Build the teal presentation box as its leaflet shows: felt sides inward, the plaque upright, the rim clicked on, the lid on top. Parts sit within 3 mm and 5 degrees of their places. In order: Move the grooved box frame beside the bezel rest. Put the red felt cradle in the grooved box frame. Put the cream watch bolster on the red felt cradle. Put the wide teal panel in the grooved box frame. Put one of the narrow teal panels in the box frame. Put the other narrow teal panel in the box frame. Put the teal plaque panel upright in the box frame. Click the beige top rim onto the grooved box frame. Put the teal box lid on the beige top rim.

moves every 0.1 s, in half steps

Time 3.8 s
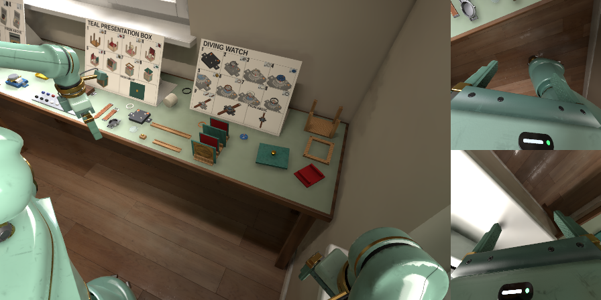C549 R547629269500600500442500582110e509603216 L399637392500600500558500419110e328573380

R498498500
R490492503
R477484509 L498498500
R448474503e485474481
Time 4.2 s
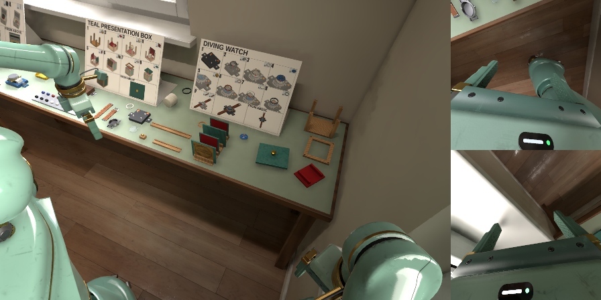C549 R544626270500600500442500582110e509602216 L399637392500600500558500419110e328573380

R412470489e476478457
R389472474e473490442
R380482465e475506441 L500500498
R378490463
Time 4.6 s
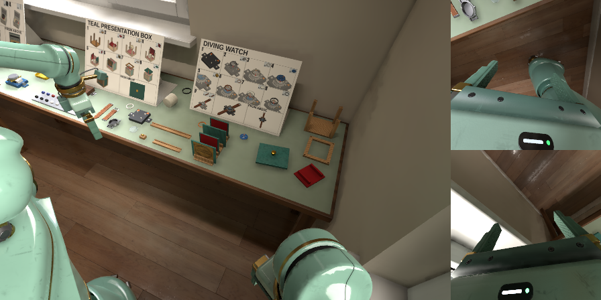C549 R520622265501600500442500582110e503600205 L399637392500600500558500419110e328573380

R380500462
R404512467
R435520476
R465518486
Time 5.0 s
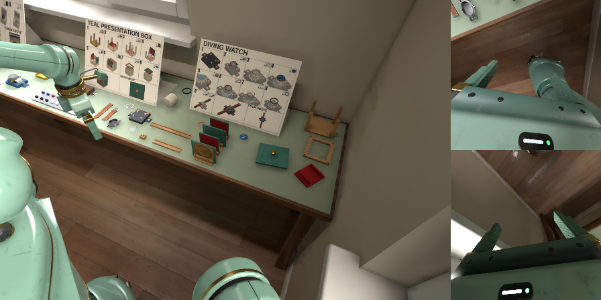C549 R503625259501600500442500582110e500605196 L399637392500600500558500419110e328573380

hold
hold
hold
B501501502
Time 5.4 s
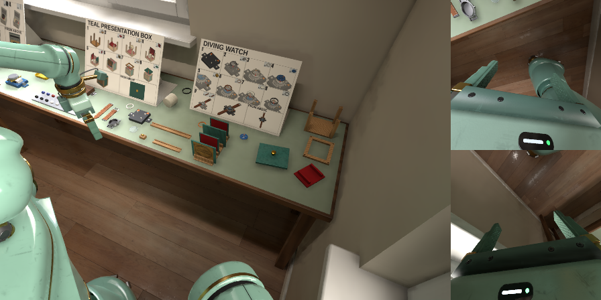C549 R502625258500600500442500582110e500606196 L399637392500600500558500419110e328573380

R498500500 B504502507
B507504514
B511506521
B514508527
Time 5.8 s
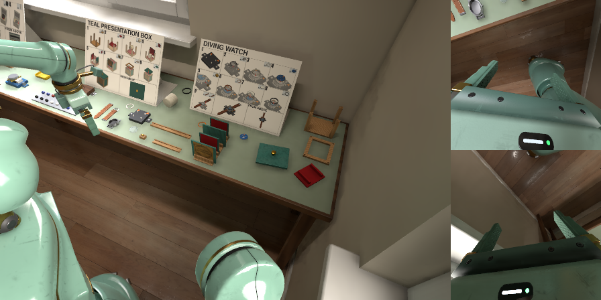C549 R504625269500600500439500579110e504606204 L395637397500600500562500422110e325573381

B517510532
B520512537
B522513541
B523514545
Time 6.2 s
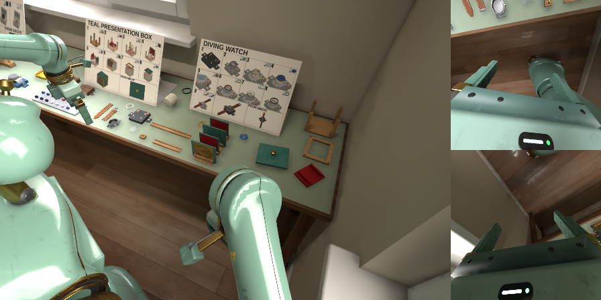C549 R506625293500600500430500571110e514606227 L383637408500600500571500429110e316573384

B524514547
B525514547
B525515546
B524514545
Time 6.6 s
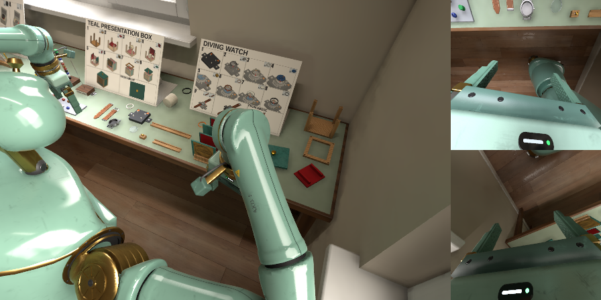C549 R506625323500600500421500561110e523606259 L368637420500600500580500440110e305573386

B522513543
B520512539
B518511535
B515509528
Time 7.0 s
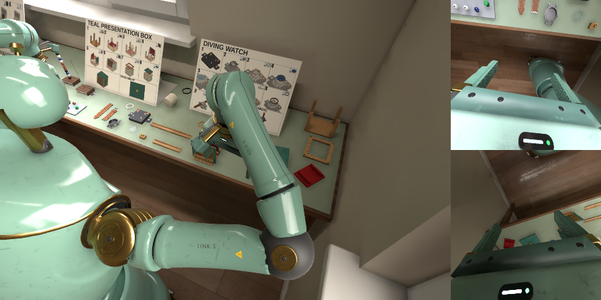C549 R502625347500600500414500551110e526606286 L354637427500600500586500449110e295573387

B512507522
B509505516
B505503509
B502501504
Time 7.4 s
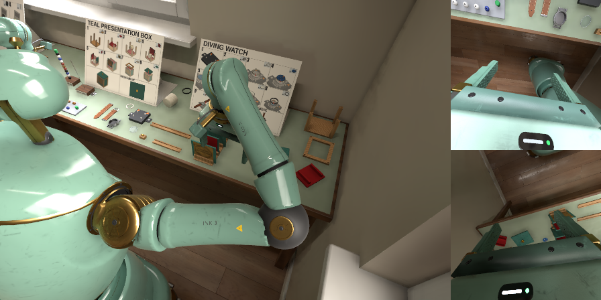C549 R500625356500600500412500548110e527606298 L349637430500600500588500453110e291573387

B503499503
B505498505
B508498508
B511498512
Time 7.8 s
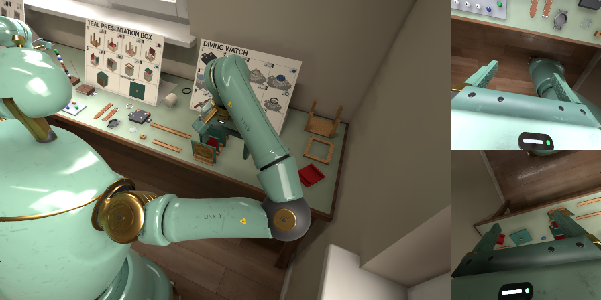C549 R501625360500600500411500546110e529606302 L349637431500600500589500455110e291573387

B514497514
B517496517
B519496520
B521496522
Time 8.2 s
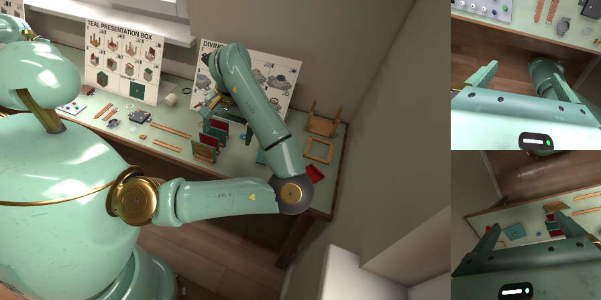C549 R503625372500600500409500541110e533606315 L347637435500600500591500459110e292573388

B523496523
B525496524
B525495525
B526495527
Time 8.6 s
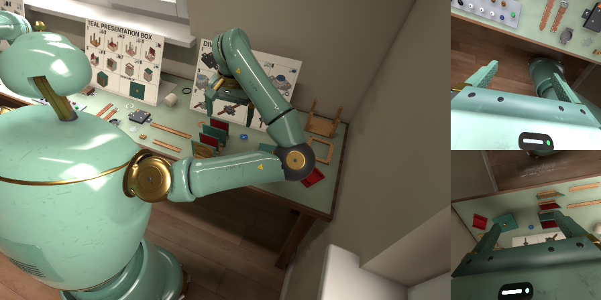C549 R504625389500600500406500534110e538606334 L344637441500600500594500466110e292573390

B526495527
B526495527
B526495527
B525495525
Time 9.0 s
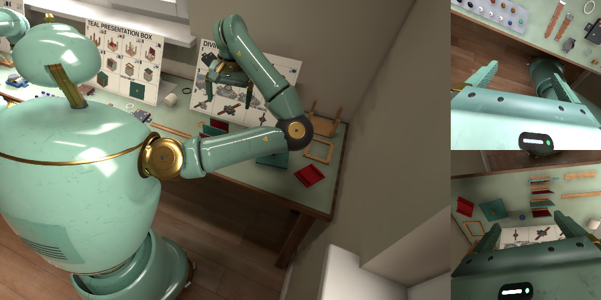C549 R504625408500600500404500527110e543606356 L340637446500600500597500474110e293573391

B524496524
B522496522
B520496521
B518496519
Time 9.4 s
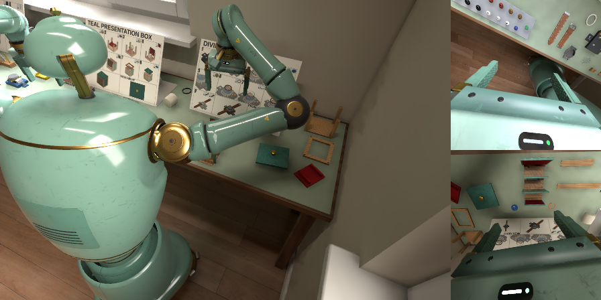C549 R503625423500600500402500520110e545606374 L337637450500600500598500480110e293573393

B516497516
B513498513
B510498510
B507498507
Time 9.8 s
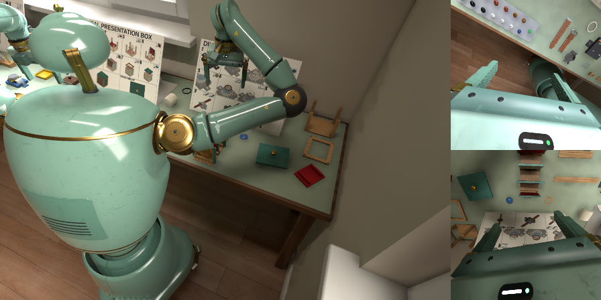C549 R502625432500600500401500517110e545606386 L335637453500600500599500484110e293573394

hold
hold
hold
hold
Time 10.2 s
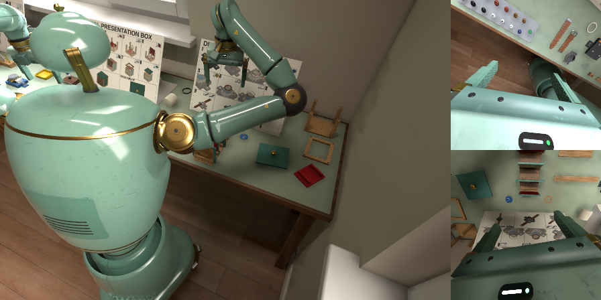C549 R502625432500600500401500517110e546606387 L335637453500600500599500484110e293573394

hold
R522494501500502500495
R550488505500502500476
R584494507500506500500
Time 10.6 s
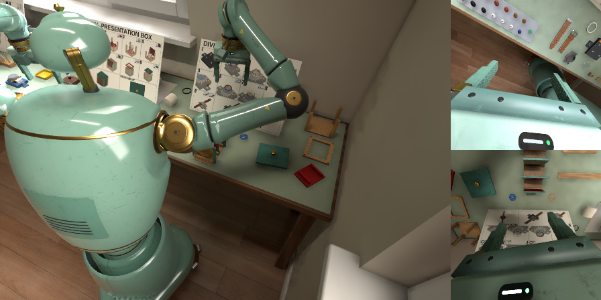C549 R509624433500600500402500518086e546605384 L335637453500600500599500484110e293573394

R610502508500510500481
R624512507500510500500
R626520507500510498480
R626526507500512498500
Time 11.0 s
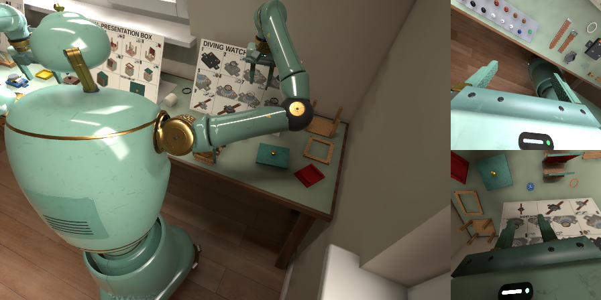C549 R535627435499600499403499525047e548608375 L335637453500600500599500484110e293573394

R626528507500512498487
R630532507500512496500
R628534507500512496500
R624536507500512498500
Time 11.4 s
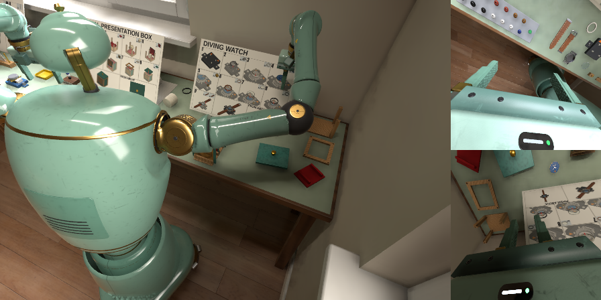C549 R562634437498600499406499534034e548610374 L335637453500600500599500484110e293573394

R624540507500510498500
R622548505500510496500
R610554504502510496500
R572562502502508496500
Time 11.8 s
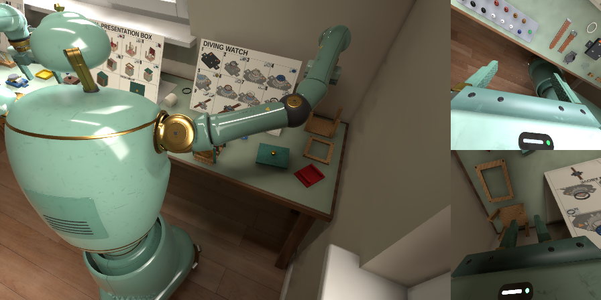C549 R586645438498600499409499541034e548610381 L335637453500600500599500484110e293573394

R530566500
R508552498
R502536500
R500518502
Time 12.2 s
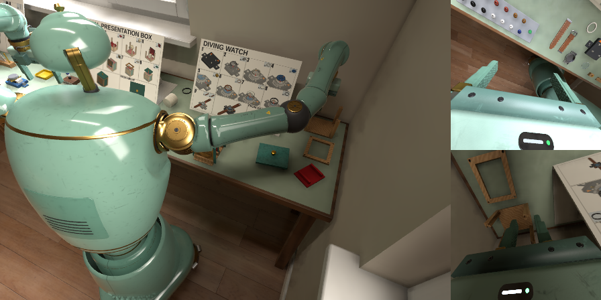C549 R588655438500600499409500542034e548615380 L335637453500600500599500484110e293573394

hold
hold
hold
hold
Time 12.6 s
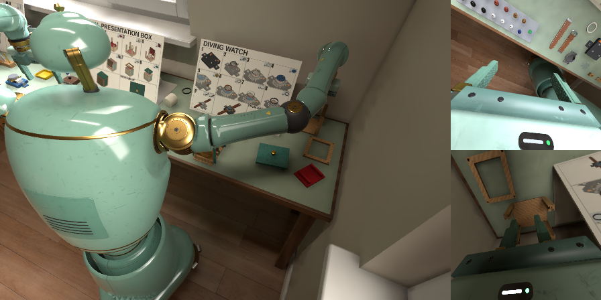C549 R588656438500600500409500541034e548615380 L335637453500600500599500484110e293573394

R500492498500486500500
R500484498500468500500
R502478496500452500500
R506476494500440500500
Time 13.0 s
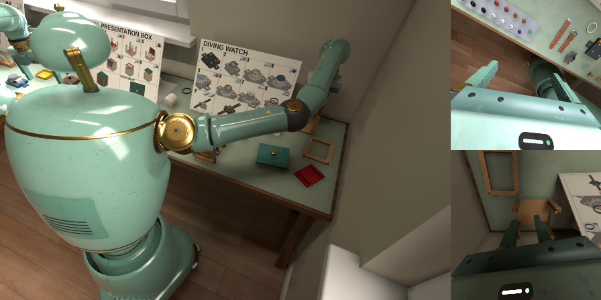C549 R589652438500600500401500516034e548614381 L335637453500600500599500484110e293573394

R508474494500432500500
R512476493500428500500e494478508
R515480489500428500500
R517482487500428500500
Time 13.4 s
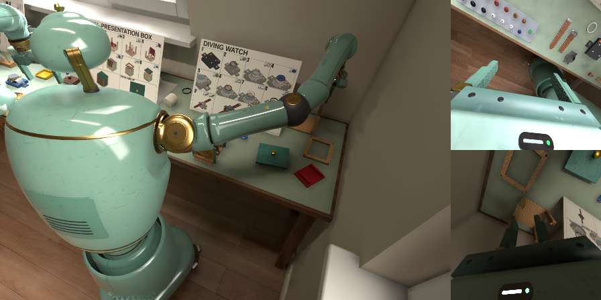C549 R592648436500600500407500463034e547610382 L335637453500600500599500484110e293573394

R519486485500430500500
R519490485500430500500
R519496485500428498500
R521502485500430498500
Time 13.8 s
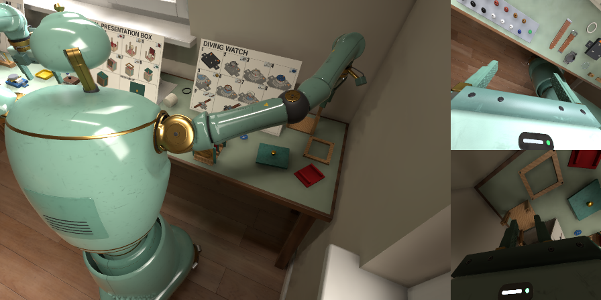C549 R596646433500600500439500421034e547609383 L335637453500600500599500484110e293573394

R517520489500448500500
R510538493500466500500
R504544496500484500500
R500534498
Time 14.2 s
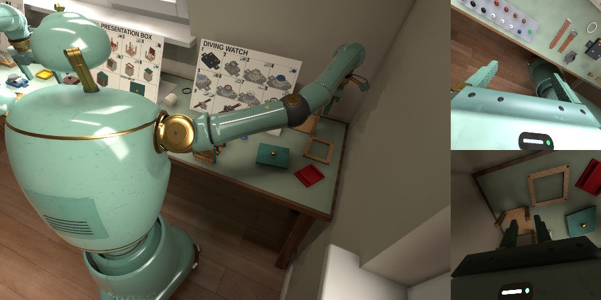C549 R598654432500600499457499410034e548611382 L335637453500600500599500484110e293573394

R500518498500500498500
R500504500
hold
hold
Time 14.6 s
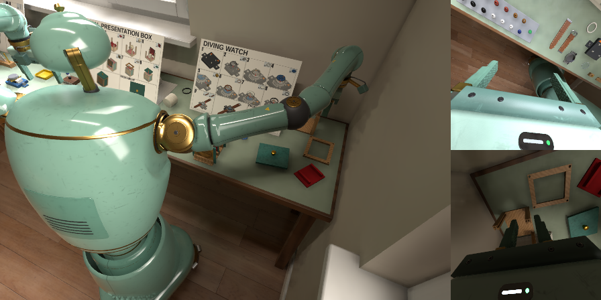C549 R598655432501600500457500410034e548613381 L335637453500600500599500484110e293573394

R492504500
R486512501
R484522503
R484532505
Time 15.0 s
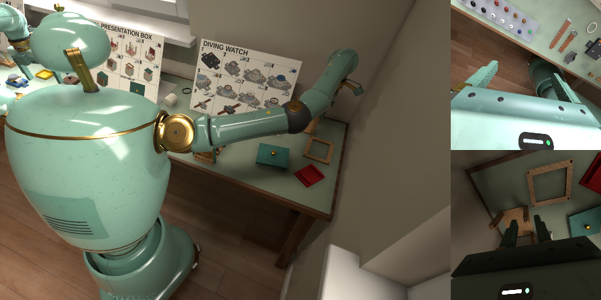C549 R596659433501600499457500410034e548615379 L335637453500600500599500484110e293573394

R490538503
R496540500
R500532498
R500522498
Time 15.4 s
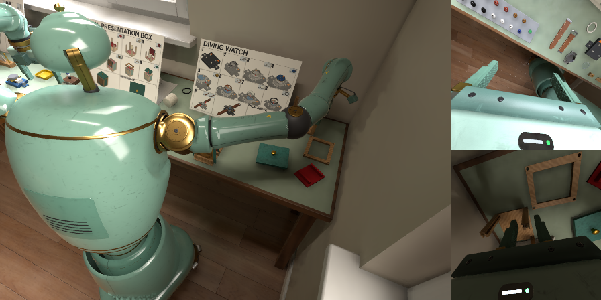C549 R595667433501600499457500410034e549618377 L335637453500600500599500484110e293573394

hold
R498502500
hold
R500500498500500502466
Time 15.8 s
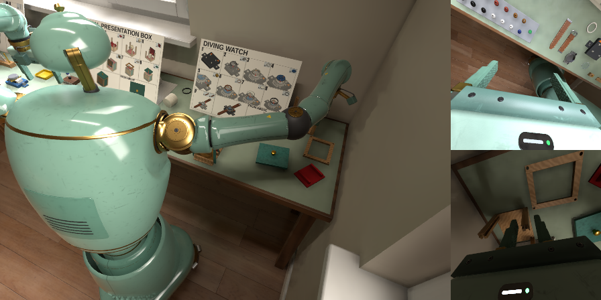C549 R595668433500600500457500410034e549618377 L335637453500600500599500484110e293573394

hold
hold
R500498500
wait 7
R498488498
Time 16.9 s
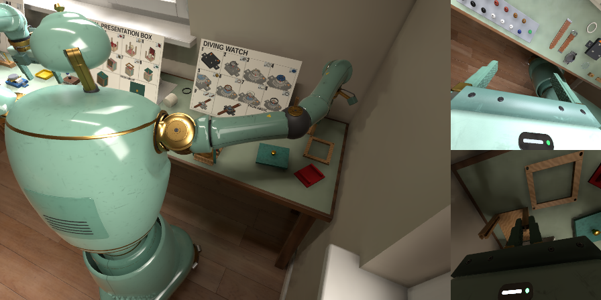C549 R595668433500600499457499410014e549618377 L335637453500600500599500484110e293573394

R498476494
R497464484
R496458470
R491462451
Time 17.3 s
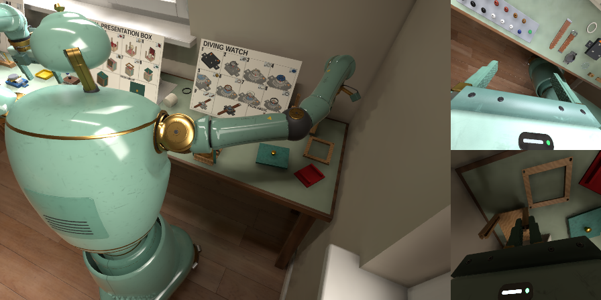C549 R594661430500600499457499410014e549618374 L335637453500600500599500484110e293573394

R482470433
R470478416e498554422
R459482406e489550413 Le498500502
R447480399500500502500e481532405 Le498504502
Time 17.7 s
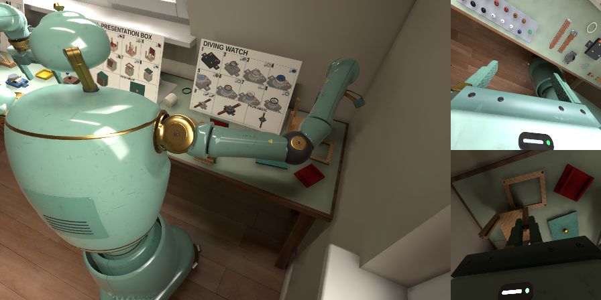C549 R589656413500600500457500410014e548627359 L335637453500600500599500484110e293573394

R439474401e473510400 Le498504498
R426466416e467490404
R415460433e468476420
R402456463e471468438
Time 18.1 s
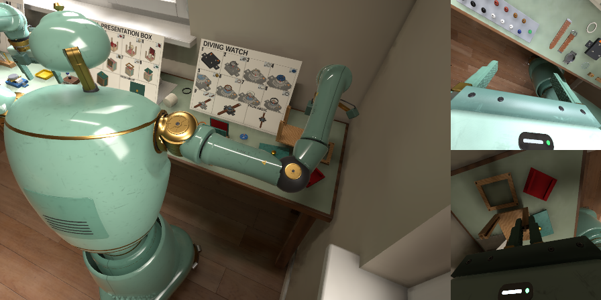C549 R574649395501600500457501410014e542627338 L335637453500600500599500484110e293573394

R396456494e482466465
R393456518e493462488
R394458530500498502500e502464506
R396466538e511470525
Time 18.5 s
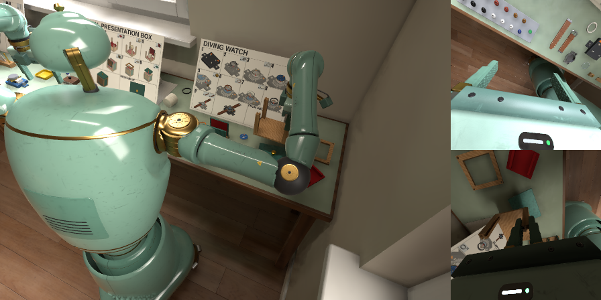C549 R551640397501600500458500409014e540620335 L335637453500600500599500484110e293573394

R395472544e518478541
R393480546e523484555
R397488547e527492566
R414492537e523494565
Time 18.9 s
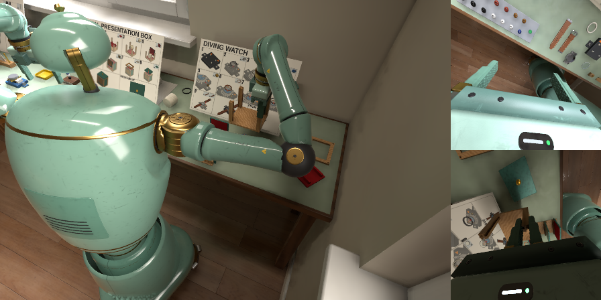C549 R530636407501600500458500409014e544616346 L335637453500600500599500484110e293573394

R430496528e519502561
R441498525e516510567
R447498523e515514565
R463498516e508504544 Le498498502
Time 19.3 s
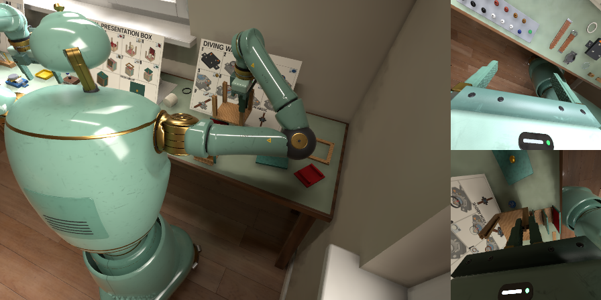C549 R516636413501600500458500409014e548617359 L335637453500600500599500484110e293573394

R477498509e503494522 Le498502502
R484498507e499490512
R486496507
R484496507
